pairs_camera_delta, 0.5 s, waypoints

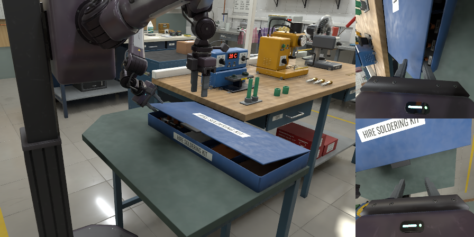R 73 -95 988, -4 93 38, 49 34 -80, 53. L -95 -61 1341, 54 51 67, -59 80 -14, 39. Base. Camera 562, 3 -93 -37

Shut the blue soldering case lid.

R: position x=+0 y=+0 z=+0 rotation rx=-0.1 ry=+0.0 rz=-0.1 | L: position x=-4 y=+9 z=+2 rotation rx=+0.1 ry=+0.0 rz=+0.1 grip=-1 | base forward=+0 left=+0 turn_left=+0.0
